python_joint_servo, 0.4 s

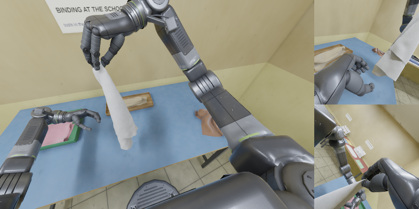R joints 81 13 -36 84 119 -86 -46, 380 54 537, -7 54 -84, -49 71 50, 0, tips 14 39 125, 21 53 126, 4 52 127, -12 47 121, -27 49 110. L joints 44 33 -26 55 114 -98 -25, 458 212 196, -64 -62 -46, -65 75 -12, 40, tips 15 -20 125, 21 -74 125, 4 -74 125, -13 -75 122, -28 -76 109. Torso joints 380. Base. Camera 71 -20 673, 66 -19 -73, -27 -96 0
right.servo_j([1.420, 0.219, -0.634, 1.471, 2.073, -1.493, -0.800])
right.gripper.move(0.000)
right.move_thumb(0.014, 0.039, 0.125)
right.move_index(0.021, 0.053, 0.126)
right.move_middle(0.004, 0.052, 0.127)
right.move_ring(-0.012, 0.047, 0.121)
right.move_little(-0.027, 0.049, 0.110)
left.servo_j([0.766, 0.580, -0.457, 0.956, 1.990, -1.709, -0.431])
left.gripper.move(0.040)
left.move_thumb(0.015, -0.020, 0.125)
left.move_index(0.021, -0.074, 0.125)
left.move_middle(0.004, -0.074, 0.125)
left.move_ring(-0.013, -0.075, 0.122)
left.move_little(-0.028, -0.076, 0.109)
torso.move(0.380)
base.move(0.000, 0.000, 0.000)

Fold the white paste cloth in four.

right.servo_j([1.421, 0.219, -0.635, 1.472, 2.072, -1.492, -0.799])
right.move_thumb(0.017, 0.058, 0.119)
right.move_index(0.021, 0.044, 0.122)
right.move_middle(0.005, 0.044, 0.123)
right.move_ring(-0.012, 0.047, 0.122)
left.servo_j([0.816, 0.468, -0.511, 0.914, 1.938, -1.706, -0.422])
left.move_little(-0.028, -0.077, 0.109)
